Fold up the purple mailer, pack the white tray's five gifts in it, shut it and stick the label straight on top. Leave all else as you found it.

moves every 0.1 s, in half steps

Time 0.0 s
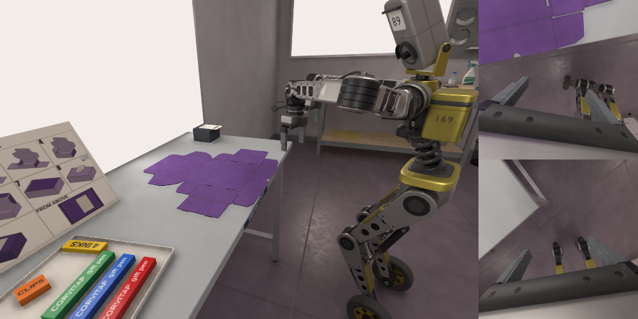C523 R589585552500600500572500569110e656539578 L549584471500600500572500569110e571525402

hold
R500494500 L500494500
R500480500e500482500 L500480500e500482500
R500464500e500464500 L500464500e500464500
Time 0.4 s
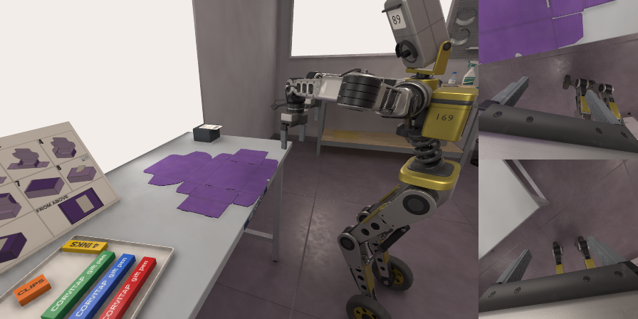C523 R589582552500600500572500569110e656537578 L549581471500600500572500569110e571523402

R500454500e500454500 L500454500e500454500
R500450500e500452500 L500450500e500452500
R500450500e500452500 L500450500e500454500
R500460500e500458500 L500458500e500458500
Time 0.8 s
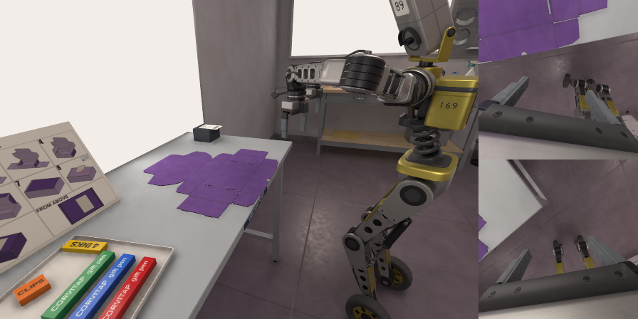C523 R589571552500600500572500569110e656526578 L549570470500600500572500569110e571513402

R500476500e500468500 L500474500e498466499
hold
hold
R500500500
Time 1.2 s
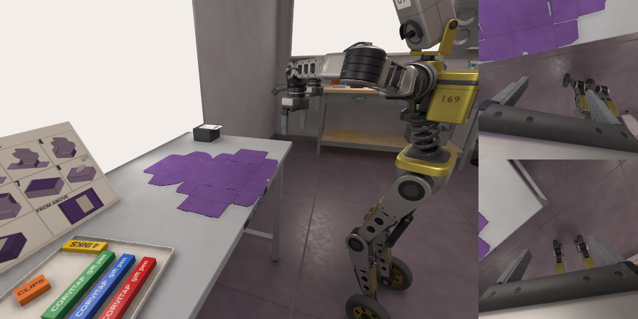C523 R589569552500600500572500569110e656523578 L549568470500600500572500569110e570509401

hold
hold
hold
R501500498497502501500
R499500491495504502500
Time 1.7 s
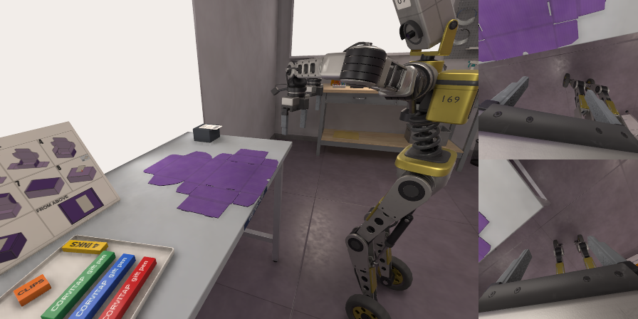C523 R589569552500600499573501569110e656523578 L549568470500600500572500569110e570509401

R500500483490506503500e505500504
R499500476484508502500e505494504
R499496470480514503500e512498509
R500492461474518505500e513498511
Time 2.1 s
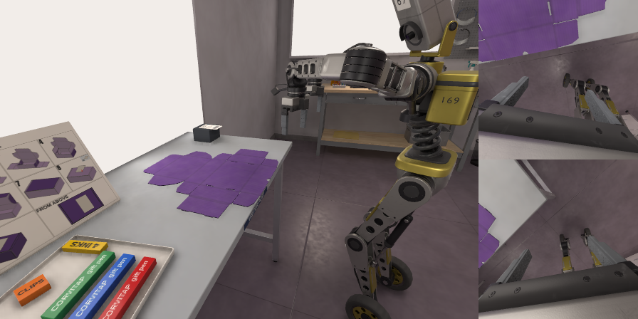C523 R589569547497599488577509563110e657522579 L549568470500600500572500569110e571509401

R501490453468520505500e516496513
R502486449463524501500e516498513 Le500500500
R503478443460530499500e520500516
R502470439454534497500e521496517
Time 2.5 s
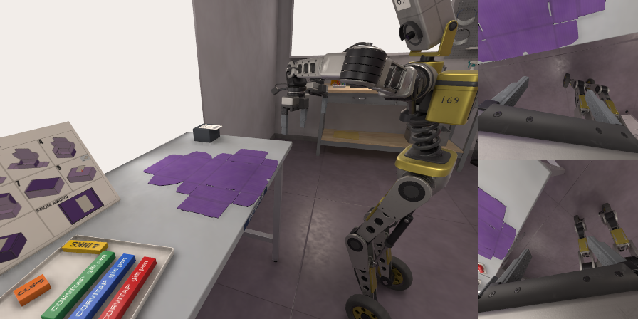C523 R589566538492594467586523546110e661522582 L549568470500600500572500569110e571509401

R503462437449536493500e525500518
R500448438444542489500e529498520
R500440440439546485500e531496520
R497428447435548479500e531492519
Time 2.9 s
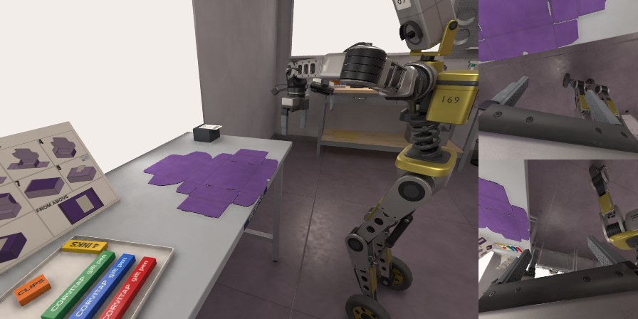C523 R589555522481572434596527502110e667521586 L549568470500600500572500569110e570509401

R492418458432550471500e533496519
R487412472426554465500e535500520
R482406486422556459500e536492518
R476406508419558454500e540494520
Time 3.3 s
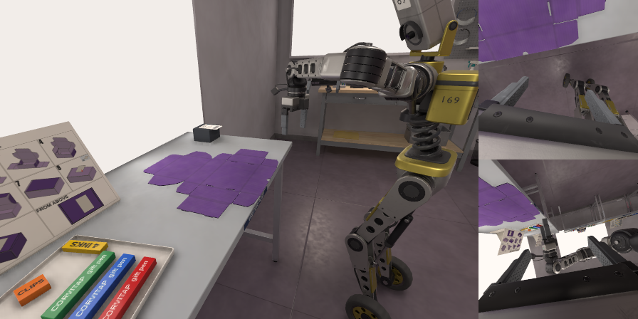C523 R587538516466541416592497461110e674519590 L549568470500600500572500569110e571509401

R468406526417560449500e540492518
R464414548412560445500e543490517
R463430569409560441500e544490515
R462446588408562439500
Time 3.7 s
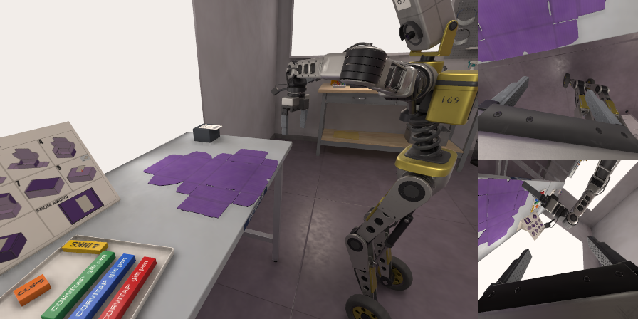C523 R579517526433504426548427452110e683516594 L549568470500600500572500569110e571509401

R469468604406564438500
R478490614404564437500
R491514619403564439500
R507536616407564441500
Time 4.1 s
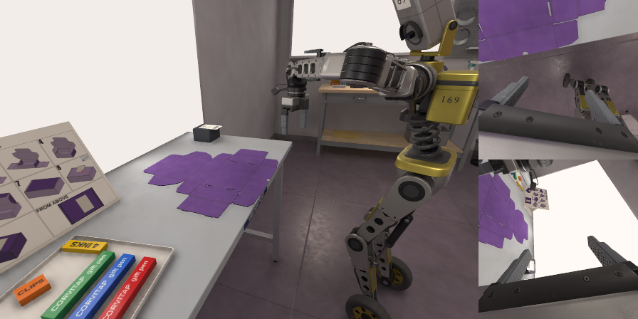C523 R574515550406503465493401509110e693513596 L549568470500600500572500569110e571509401

R526558611411564442500
R545574599413566443500
R563586582418566445500
R578590564424566447500
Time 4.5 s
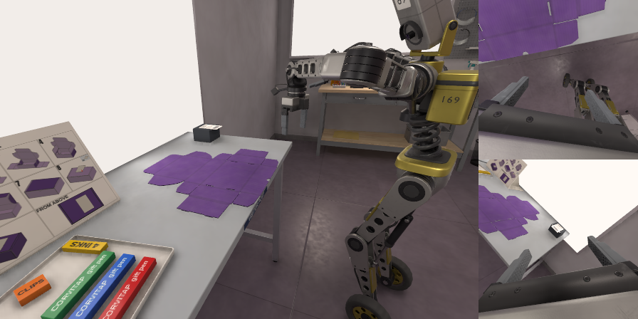C523 R584530571406534501478438575110e703511597 L549568470500600500572500569110e571509401

R593590549430564447500e537494499
R605588534437562448500e536488497
R611582517443560448500e536488497 L500500500
R614572503450558451500e531492497
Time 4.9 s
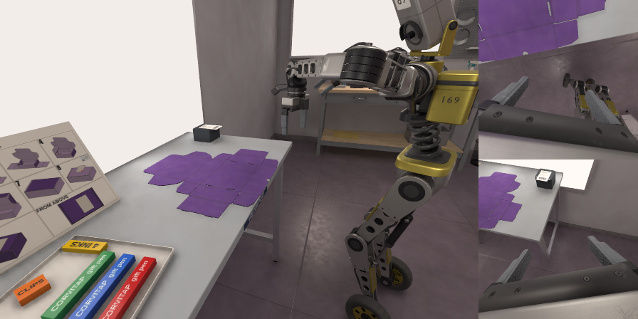C523 R606549579431571514506486599110e711509596 L549568470500600500572500569110e571509401

R616560493459552452500e529494496
R615550486464548454500
R608538482470544456500
R599528478475538460500
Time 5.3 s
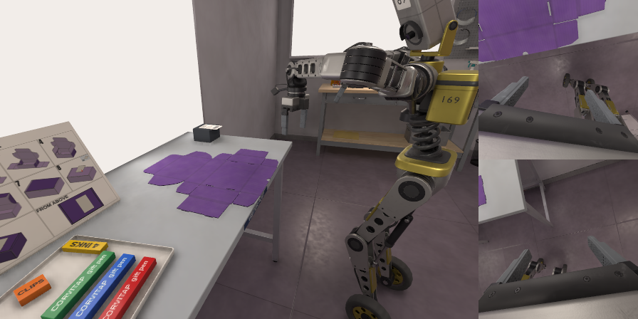C523 R631560576465593511542505591110e718509596 L549568471500600500572500569110e570509402

R588520478480532464500
R578514481484526468500
R567508481487522472500
R553504484492518477500
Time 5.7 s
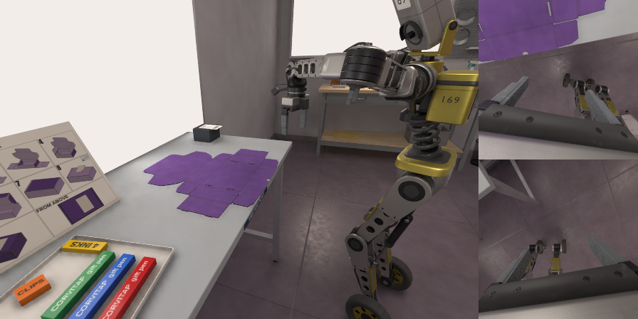C523 R649564572490599503561504579110e722509595 L549568470500600500572500569110e570509402

R539502487494512483500
R527500491496508488500
R515500495498504493500
R504500500499502497500
